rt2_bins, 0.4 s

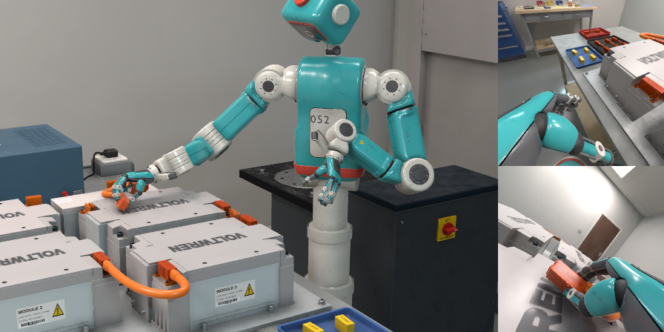R 372 -423 1004, 56 -27 -78, 36 -77 52, 13, tips 13 20 81, 15 43 82, 3 43 82, -7 28 37, -14 28 33. L 241 -7 1020, 35 -66 -67, -70 -66 29, 63, tips 10 8 81, 14 -69 82, 3 -70 83, -8 -70 80, -19 -69 68. Camera 2035 301 1588, -93 -24 -27, -25 97 0

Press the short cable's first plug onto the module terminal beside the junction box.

0 129 130 131 126 128 126 188 125 97 150 130 147 136 128 147 138 128 128 128 128 128 128 128 128 128 128 128 128 0 128 128 128 128 128 128 128 128 128 128 128 128 128 128 128
